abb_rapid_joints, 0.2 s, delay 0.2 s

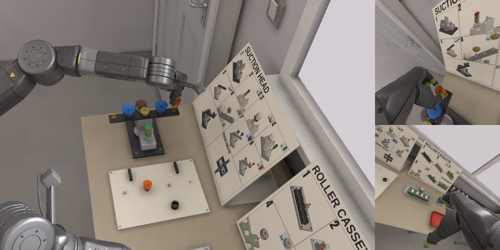R joints 122 29 -55 89 -107 115 -129, 525 -150 292, 0 0 -100, 100 0 0, 96, tips 15 -12 123, 21 106 124, 4 106 125, -13 107 122, -28 104 102. L joints 133 33 -124 53 81 -86 78, 679 435 143, 1 4 -100, -42 -91 -4, 5, tips 15 -33 124, 15 -62 125, 6 -45 63, -10 -42 56, -22 -42 51. Torso joints 152. Base. Camera 567 -392 954, 13 66 -74, 99 -7 11
T_ROB_R: MoveAbsJ [121.9,29.4,-54.8,89.4,-107.0,115.4,-128.6], vmax, fine, tool0;
T_ROB_R: g_MoveTo 96.0;
T_ROB_R: Set_thumb [15.0,-12.0,123.1];
T_ROB_R: Set_index [21.1,105.7,124.2];
T_ROB_R: Set_middle [4.0,106.2,125.3];
T_ROB_R: Set_ring [-12.5,106.7,121.6];
T_ROB_R: Set_little [-28.2,104.4,102.2];
T_ROB_L: MoveAbsJ [133.4,33.0,-124.1,52.6,81.1,-85.8,77.8], vmax, fine, tool0;
T_ROB_L: g_MoveTo 5.4;
T_ROB_L: Set_thumb [15.1,-33.0,123.9];
T_ROB_L: Set_index [15.3,-62.0,125.1];
T_ROB_L: Set_middle [6.4,-44.7,63.1];
T_ROB_L: Set_ring [-10.4,-42.2,55.8];
T_ROB_L: Set_little [-21.9,-41.9,50.5];
Set_torso [151.5];
Set_base [0.0,0.0,0.0];

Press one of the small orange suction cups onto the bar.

T_ROB_L: MoveAbsJ [133.6,33.9,-124.1,55.1,80.7,-85.9,79.4], vmax, fine, tool0;
T_ROB_L: g_MoveTo 0.0;
T_ROB_L: Set_thumb [17.1,-47.5,119.4];
T_ROB_L: Set_index [17.6,-48.6,121.1];
T_ROB_L: Set_middle [6.3,-44.2,63.7];
T_ROB_L: Set_ring [-10.6,-42.4,55.6];
T_ROB_L: Set_little [-21.5,-41.9,50.5];
